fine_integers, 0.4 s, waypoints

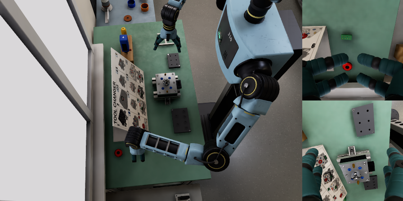R 299 -234 1031, 3 14 -99, -98 20 0, 112, tips 19 -66 131, 19 66 131, -19 66 131, -19 -66 131. L 489 305 989, 0 0 -100, 2 100 0, 12, tips 19 14 109, 19 -14 109, -19 -14 109, -19 14 109. Base. Camera 426 562 2106, -1 -41 -91, -100 8 -2
29900,-23413,103089,-19150,23450,1285,11170,1866,-6613,13127,1857,6602,13127,-1857,6618,13091,-1857,-6602,13149,48860,30488,98918,-389,-31391,71,1163,1857,1414,10893,1857,-1369,10887,-1857,-1401,10894,-1857,1428,10889,0,0,0

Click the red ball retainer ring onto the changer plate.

30220,-23260,103029,-19171,23475,1309,11170,1868,-6651,13131,1857,6627,13118,-1857,6570,13136,-1857,-6630,13138,49235,30598,98696,-389,-31356,86,1175,1857,1343,10893,1857,-1376,10878,-1857,-1364,10878,-1857,1380,10872,7312,2075,-16
